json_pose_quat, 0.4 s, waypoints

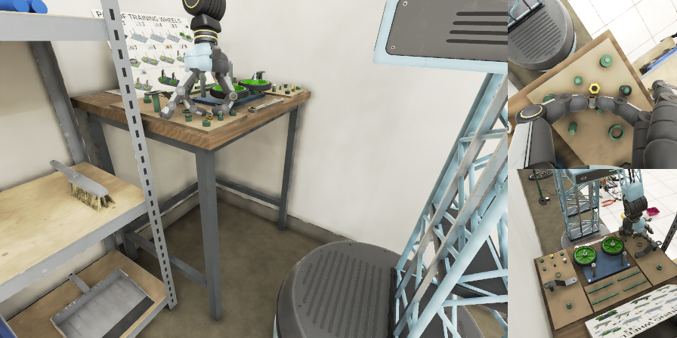R 559 71 815, -18 25 -95, 65 75 8, 13, tips 0 -20 157, 30 108 169, 0 17 159, -30 116 165. Base. Camera 146 586 1012, 40 -78 -49, -88 -48 3
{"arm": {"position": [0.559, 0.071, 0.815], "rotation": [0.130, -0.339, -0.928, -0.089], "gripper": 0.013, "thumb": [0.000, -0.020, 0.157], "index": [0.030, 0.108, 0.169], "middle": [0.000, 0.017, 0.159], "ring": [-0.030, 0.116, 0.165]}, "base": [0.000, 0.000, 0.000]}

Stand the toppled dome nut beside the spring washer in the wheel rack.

{"arm": {"position": [0.558, 0.072, 0.830], "rotation": [0.135, -0.340, -0.927, -0.082], "gripper": 0.000, "thumb": [0.000, -0.018, 0.156], "index": [0.030, 0.104, 0.172], "middle": [0.000, 0.013, 0.158], "ring": [-0.030, 0.111, 0.168]}}
